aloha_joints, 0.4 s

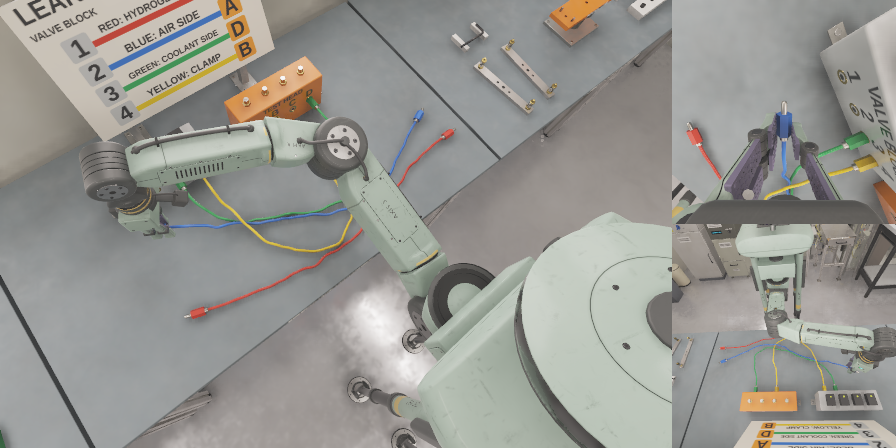R joints 6 108 -85 75 107 -99 11, 716 326 86, 0 1 -100, 86 -50 0, 17. Torso joints 581. Base. Camera 313 264 902, 22 -26 -94, -63 -78 7
[0.101, 1.888, -1.487, 1.306, 1.860, -1.722, 0.200, 0.14, 0.581, 0.000, 0.000, 0.000]

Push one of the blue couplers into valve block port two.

[0.126, 1.906, -1.512, 1.283, 1.878, -1.710, 0.438, 0.00, 0.581, 0.000, 0.000, 0.000]
